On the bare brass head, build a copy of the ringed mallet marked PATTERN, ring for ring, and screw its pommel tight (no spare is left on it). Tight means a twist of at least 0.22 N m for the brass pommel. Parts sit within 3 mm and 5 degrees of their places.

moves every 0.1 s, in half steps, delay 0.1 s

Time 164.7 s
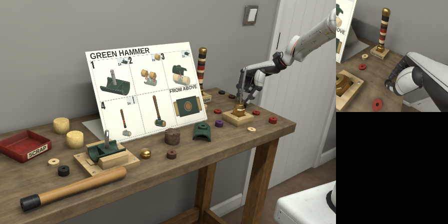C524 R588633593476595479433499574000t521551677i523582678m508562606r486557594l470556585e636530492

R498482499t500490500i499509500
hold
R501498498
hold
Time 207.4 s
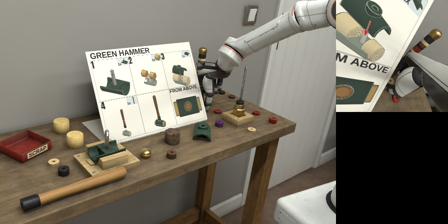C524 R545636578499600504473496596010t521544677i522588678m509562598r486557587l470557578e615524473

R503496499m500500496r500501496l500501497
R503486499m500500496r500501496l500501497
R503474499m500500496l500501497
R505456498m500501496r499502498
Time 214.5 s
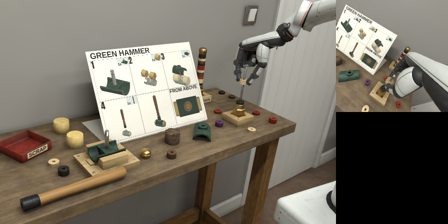C524 R576600556481597488428495569010t522544676i522588678m509564589r486561579l469560572e638515448

R504526502489500510500
R504524502492502508500
R502524501
R501522498499500502500
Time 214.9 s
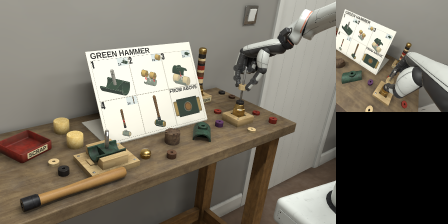C524 R576605557475595480428496569010t522545676i523587678m509564589r486561579l469560572e637515454

R501522498
R503522499
R503522499
R503522499
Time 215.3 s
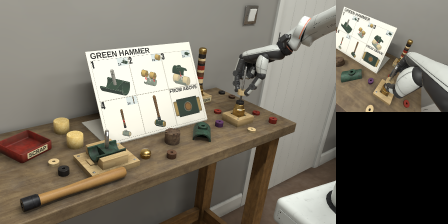C524 R576610557474594479428495569009t522545676i523587678m509564589r486561579l469560572e637516456

R503522499
R500516500
R500508500
R501504498
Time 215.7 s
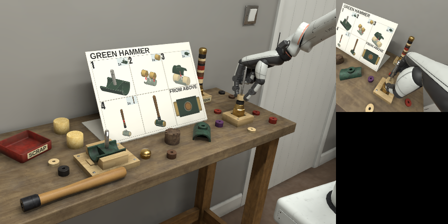C524 R576615557474594479428495569009t523545676i523586678m509564589r486561579l469560572e636516458

hold
R502500501
hold
hold
hold
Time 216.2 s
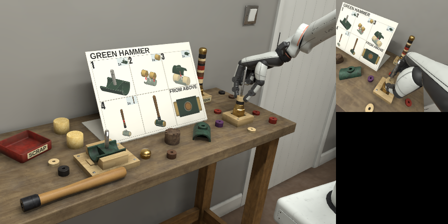C524 R576616557474594480428495569009t523545676i523586678m509564589r486561579l469560572e636516458

R501500498t500505499i500495499
R501502498t499500500i500499500
Rt500499500i500501500
R502500501t500498500i500501500
R508498508t500498500i500502500
R517496516t500501500i500499500
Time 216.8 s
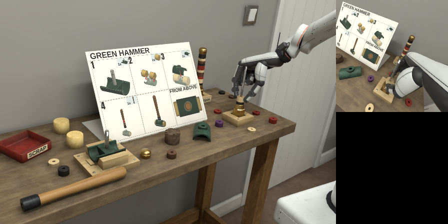C524 R576616557474594480428495569012t523543676i522588678m509564589r486561579l469560572e636516458

R527494524t500496500i500505500m500499502r500499501l500499501
R531494533t500498500i500503500m500498504r500497503l501498503
R538500538503498499500t499492500i499508500m500497506r500497509l500499503
R544504540503496497500t499498500i499502500m500499510l501498507
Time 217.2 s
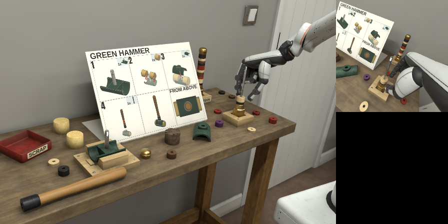C524 R581616562474594480428495569016t522540676i523592678m509563591r486559581l469559573e637517462

R544510539509492493500t499493500i499506499l500499505
R540516534514488488500t500498500i500502499m500500506r500500503
R532520527516484487500t500493500i500507500r500500503l500500502
R526522520518482488500t500497500i500503500m499500503r500500503l501500502
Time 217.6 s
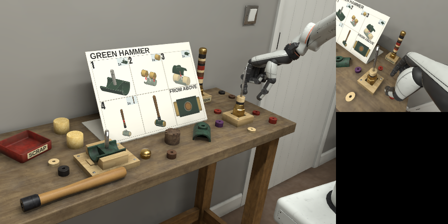C524 R591618571480597484424495565025t521534676i522598678m509562601r486557589l469557580e638519469

R523524517519482486500t500492500i500508500m499500503r500500503l501500502
R520524513519484486500t500497500i500503500m500501503r500500503l500500502
R516522509516486487500t500493500i499507500
R512516503513488490500t500497500i499503500l500499502
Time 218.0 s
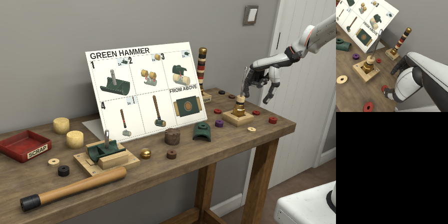C524 R596624576491599495415494553035t521527676i522605678m509561605r486557593l469557582e638520472

R508510501509492493500t500492500i500507500l501499501
R504506500506496496500t500496500i500505500l501499501
R503504499t500497500
hold
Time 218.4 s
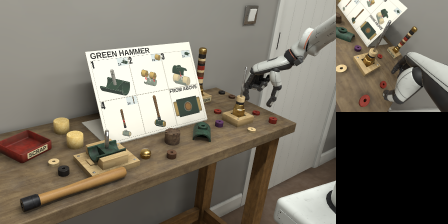C524 R598627577496600502412495547045t521520676i521612678m509562606r486557594l470556584e638520472

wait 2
Rt500499501i500502501
Rt500491502i500511502
Rt500479501i500518501
Rt500473499i500527498
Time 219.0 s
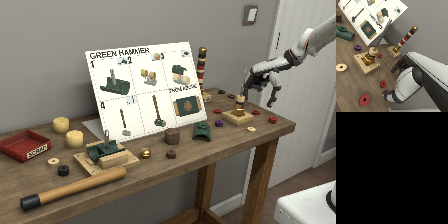C524 R598627577496600502412496547052t521517678i521618679m509562606r486557594l470556584e638520472

Rt500477497i500523496
Rt500485497
hold
hold
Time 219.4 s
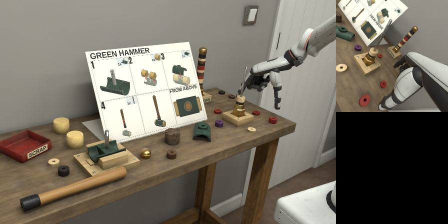C524 R598627577496600502412496547096t521487676i521647676m509562606r486557594l470556584e638520472

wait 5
R501500498t500509502i500489503
R501504498t500514502i500483503
R501508498t500516501i500483501
R501510498t500511500i500490500
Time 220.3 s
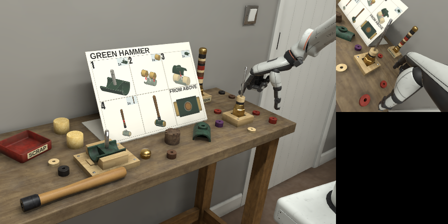C524 R598628577496600502412496547086t521493677i521637678m509562606r486557594l470556584e638520472

R501512498t500510500i500491500
R501516498t500511500i500488500
R501516498t500511500i500490500
R501516498t500510500i500490496
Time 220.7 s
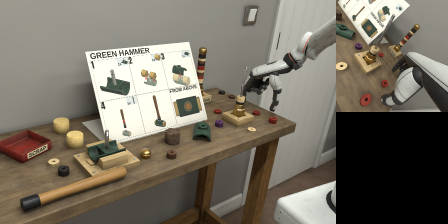C524 R598631577496600502412496547062t521508677i521621678m509562606r486557594l470556584e638520473

R499516497t500509498i500488486
R499516497501498498500t500509494i502488480
R501516498t500509487i502490484
R501514498t501508484i501497493
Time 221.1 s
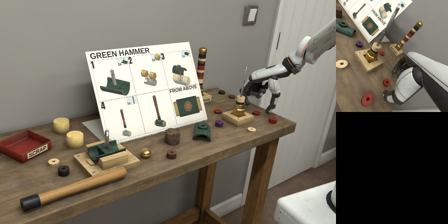C524 R598634577497600502412496546040t522522674i522604664m509562606r486557594l470556584e637521475

R501512498t500503491i501497498
R501510498t501505491
R501506498
R501502498t501504495
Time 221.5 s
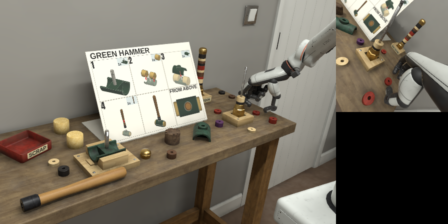C524 R598638577497600502411496546029t522530659i524598656m509562606r486557594l470556584e637522477

R501500498t501503499
Rt500498502
Rt500502500
hold
hold
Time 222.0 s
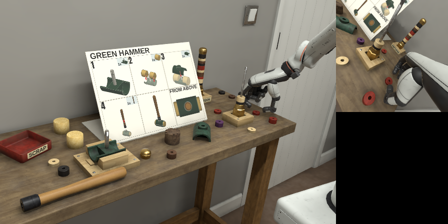C524 R598638577497600502411496546026t523533656i524598656m509562606r486557594l470556584e637522477

R499502497502502501500
R499508497501502503500
R499510497
R501510498
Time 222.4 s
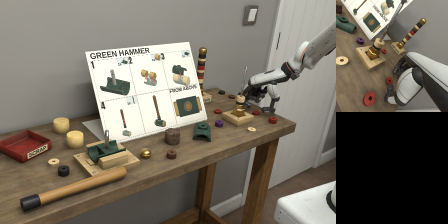C524 R598639577496600503412495547023t524536655i524598656m509562606r486557594l470556584e637522477

R501510498
R501508498
R501506498
R501506498
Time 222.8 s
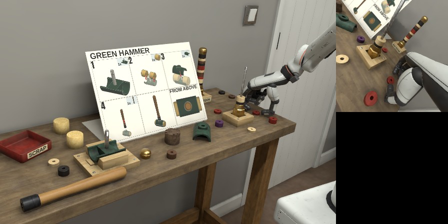C524 R598642577496600503412495547023t524536655i524598656m509562606r486557594l470556584e637523478

R501504498
R501504498
hold
R501498498
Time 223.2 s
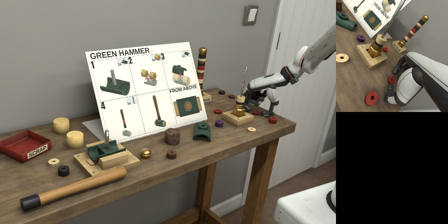C524 R598643577496600503412495547023t523536654i524598656m509562606r486557594l470556584e637523479

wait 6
Rt501504500i500496500
hold
Ri500496500
Rt500502500i500495500
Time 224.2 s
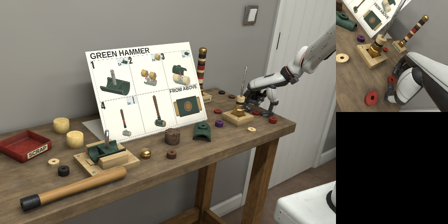C524 R598643577496600503412495547018t524539654i524595656m509562606r486557594l470556584e637523479

Rt500502500
Rt500502500i501495500
Rt500503500i501495500
Rt500503500i501495500
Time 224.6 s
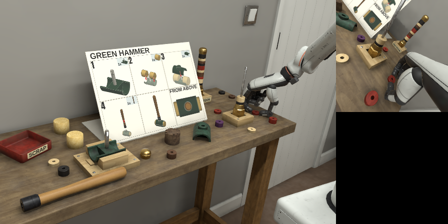C524 R598643577496600503412495547013t524542654i525589656m509562606r486557594l470556584e637523479

R501500498t500499500i500499500
Rt500501499i500498499m500500497r500500497l500500498
R501502498t500502499i500498498m500499495r500500496l501500496
Rt500505499i500496498r500500496l501501496
R501502498m500500495r500500496l501501496
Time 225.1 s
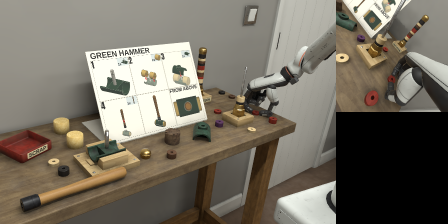C524 R598643577496600503412495547011t524542654i525588656m509562602r486557591l470556581e637523479

Rm500500495r500500496l500501497
Rt501503499m500500496r500500496l500501497
Rm500500496r500501496l500501497
hold
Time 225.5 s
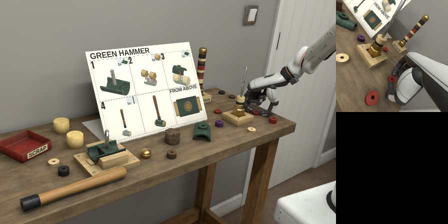C524 R598643577496600503412495547010t524543654i525588656m509561596r486557586l470557577e637523479

Rm500501497r499501497l500501498
hold
Rm500501498r499502498
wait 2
R501494498
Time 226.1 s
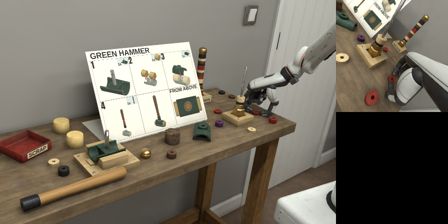C524 R598643577496600503412495547011t525543654i525588656m509563592r486560582l469559574e637523479

R498490499
R500486500
R501484498
R501486498
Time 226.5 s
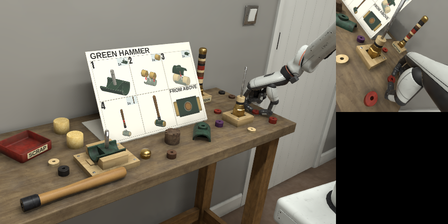C524 R598642577496600503412495547011t525543654i525588656m509563592r485560582l469559574e637523478

hold
R501498498
hold
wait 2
R501486498
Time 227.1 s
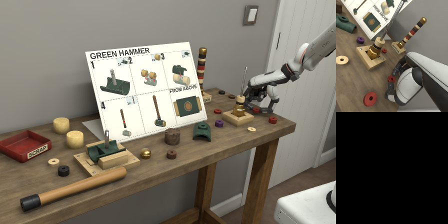C524 R598640577496600503412495547011t525543654i525588656m509563592r485560582l469559574e637522477

R501470498
R499454497
R497444497500502500500
R497430497
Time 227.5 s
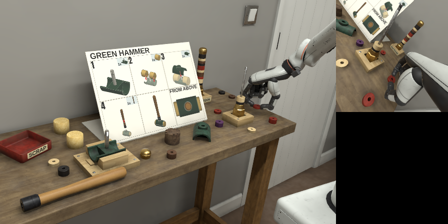C524 R598635577496600503412495547011t525543654i525588656m509563592r485560582l469559574e637521474

R497424497
R497424497498502499500
R497426497
R496426494498502499500
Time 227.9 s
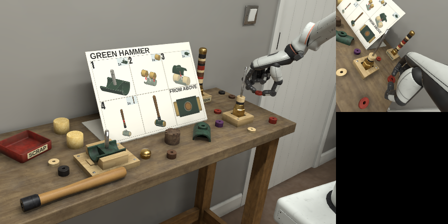C524 R597619576496600503413495548011t525543654i525588656m509563591r485560582l469559574e638518467

R494424493500504500500
R491424490500504500500
R488424488500504500500
R484426487500506500500
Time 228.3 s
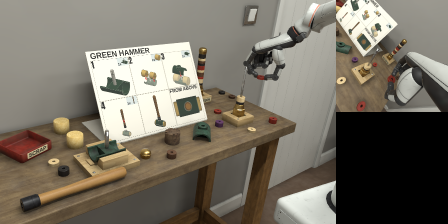C524 R596603575496600503414495551011t525543654i525588656m509563591r485560582l469559574e638517461

R477432482497506501500
R467446471497508501500
R457462462500510500500
R451482453500508500500
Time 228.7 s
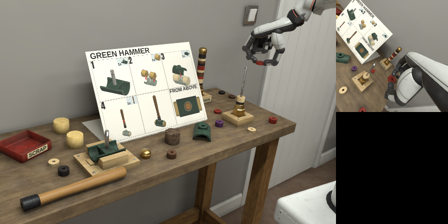C524 R591589571496600503417495555011t525543654i525588656m509563591r485560582l469559574e637515454

R449496452500508500500
R454502456500506500500
R464502463500504500500
R475502472
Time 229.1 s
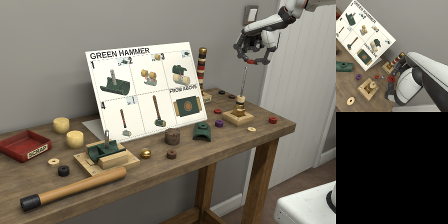C524 R580587561497600503420496560011t525543654i525588656m509563591r485560582l469559574e638514444

R486502483499502502500
R492500492
hold
hold
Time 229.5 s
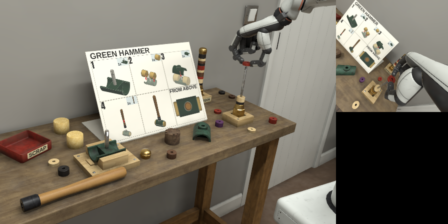C524 R576587557497600503421496562011t525543654i525588656m509563591r485560582l469559574e639514441

R503500499
hold
R503500499
R503500499
R503500499
R503500499
R503502499
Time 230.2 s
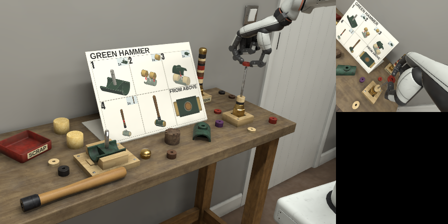C524 R576588557496600503421496562011t525543654i525588656m509563591r485560582l469559574e639514441

Rt499503500
hold
hold
R501500498
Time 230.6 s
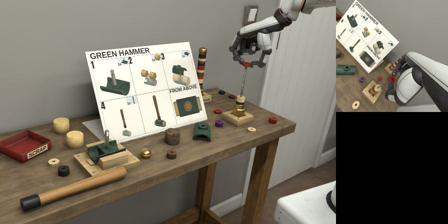C524 R576588557496600503421495562011t524542655i525587656m509563591r485560582l469559574e639514441

hold
R501502498
R501504498
R501504498
